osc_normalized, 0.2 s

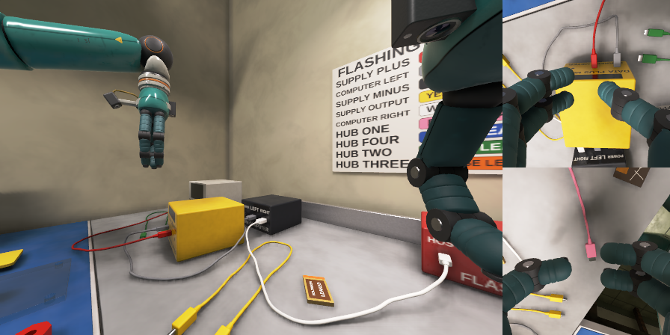R 277 1 136, 0 0 -100, -94 -34 0, 22, tips 0 -20 129, 12 19 130, -12 19 130. L 336 428 200, -5 -7 -100, 46 88 -9, 20, tips 0 19 145, 12 -18 146, -12 -18 146. Base. Head 36 0. Camera 171 53 185, 81 59 0, 59 -81 0

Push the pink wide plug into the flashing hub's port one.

[-0.095, 0.164, -0.017, 0.006, 0.008, 0.208, 0.65, 0.000, 0.000, 0.000, 0.000, 0.000, 0.000, 0.000, 0.000, 0.000, 0.000, 0.000, 0.000, 0.000, 0.000, 0.000, 0.68, 0.000, 0.000, 0.000, 0.000, 0.000, 0.000, 0.000, 0.000, 0.000, 0.000, 0.000, 0.000, 0.000, 0.000]
